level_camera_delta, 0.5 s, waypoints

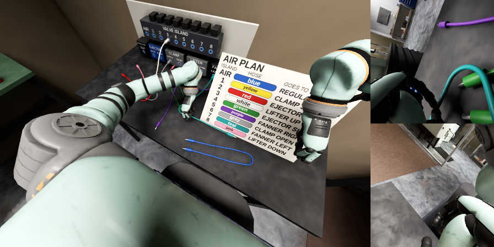R 293 343 109, 16 99 3, -33 8 -94, 12, tips 15 22 90, 14 57 92, 5 37 62. L 5 515 326, 32 93 -19, 51 0 86, 0, tips 15 -30 92, 17 -44 92, 5 -38 53. Base. Head 30 56. Camera 536, -4 87 49, 100 5 0

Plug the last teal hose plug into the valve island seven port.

R500500500500500500501t500500501i500500499m500500500 L458496518503520498501t501490494i501509494m500500500
